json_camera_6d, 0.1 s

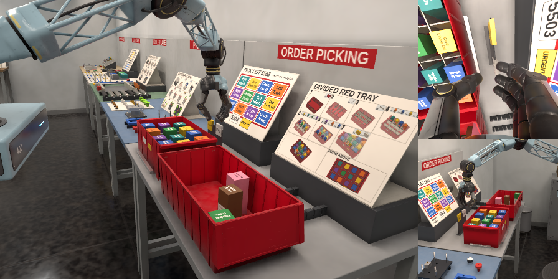R 22 -103 1315, 3 94 33, 97 -10 20, 26, tips 0 -25 175, 30 25 177, 0 25 177, -30 24 177. Base. Camera 508, 2 -95 -31
{"arm": {"position": [0.022, -0.103, 1.315], "rotation": [-0.227, -0.311, 0.923, 0.973, -0.102, 0.205], "gripper": 0.026, "thumb": [0.000, -0.025, 0.175], "index": [0.030, 0.025, 0.177], "middle": [0.000, 0.025, 0.177], "ring": [-0.030, 0.024, 0.177]}, "base": [0.000, 0.000, 0.000]}

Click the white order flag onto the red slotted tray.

{"arm": {"position": [0.045, -0.106, 1.326], "rotation": [-0.392, -0.296, 0.871, 0.919, -0.173, 0.355], "gripper": 0.029, "thumb": [0.000, -0.028, 0.177], "index": [0.030, 0.026, 0.178], "middle": [0.000, 0.025, 0.178], "ring": [-0.030, 0.026, 0.178]}, "base": [0.000, 0.000, 0.000]}
